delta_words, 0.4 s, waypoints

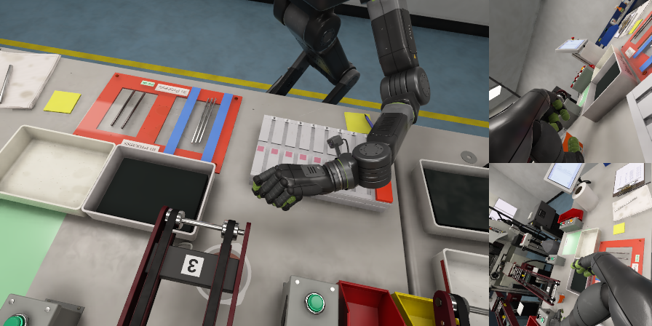R -40 151 710, 25 19 -95, -90 40 -15, 96, tips 15 -12 123, 21 106 124, 4 106 125, -13 107 122, -28 104 102. L 72 550 265, -58 74 -35, 80 59 -9, 16, tips 17 -25 107, 17 -69 108, 6 -44 74, -10 -40 66, -22 -39 59. Camera 641, 5 83 55, 100 -5 0

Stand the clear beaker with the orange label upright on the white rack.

R right 0t500500500i500500500r500500500 L right 18 down 5 near 7 tipaway 24 ccw 12 tipleft 5 close 1t500500500i500500500m499500500l500500500
